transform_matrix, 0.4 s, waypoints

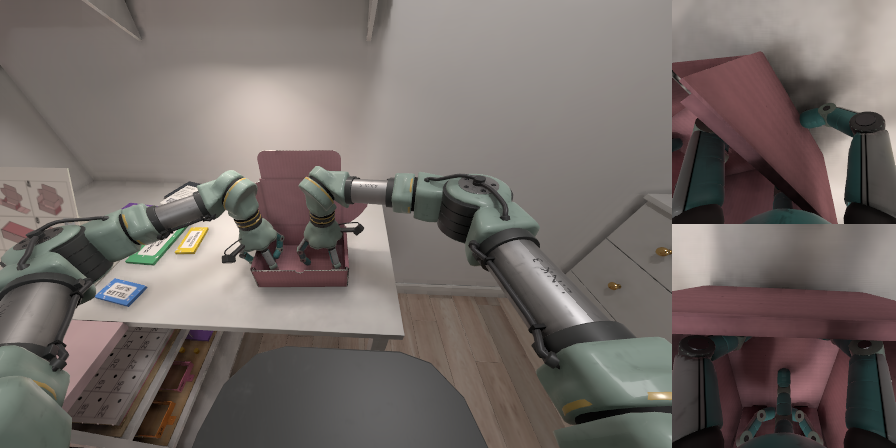R 513 56 18, -1 1 -100, -91 41 1, 73, tips 0 -45 147, 38 22 147, -39 22 147. L 505 206 11, 1 -14 -99, -6 99 -14, 30, tips 0 27 133, 16 -13 135, -16 -13 135. Base. Camera 108 4 518, 75 3 -66, 5 -100 0
right matrix: -0.415 -0.910 -0.007 0.513 -0.910 0.415 0.007 0.056 -0.004 0.009 -1.000 0.018; gripper: 0.073; thumb: 0.000 -0.045 0.147; index: 0.038 0.022 0.147; middle: -0.039 0.022 0.147
left matrix: -0.998 -0.056 0.006 0.505 -0.056 0.989 -0.138 0.206 0.002 -0.138 -0.990 0.011; gripper: 0.030; thumb: 0.000 0.027 0.133; index: 0.016 -0.013 0.135; middle: -0.016 -0.013 0.135
base: 0.000 0.000 0.000

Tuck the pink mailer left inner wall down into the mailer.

right matrix: -0.419 -0.908 -0.003 0.513 -0.908 0.419 0.000 0.054 0.002 0.003 -1.000 0.008; gripper: 0.071; thumb: 0.000 -0.044 0.147; index: 0.040 0.024 0.148; middle: -0.036 0.022 0.147
left matrix: -0.998 -0.061 0.010 0.505 -0.062 0.981 -0.182 0.212 0.001 -0.182 -0.983 0.003; gripper: 0.015; index: 0.015 -0.009 0.133; middle: -0.011 -0.006 0.133
base: 0.000 0.000 0.001
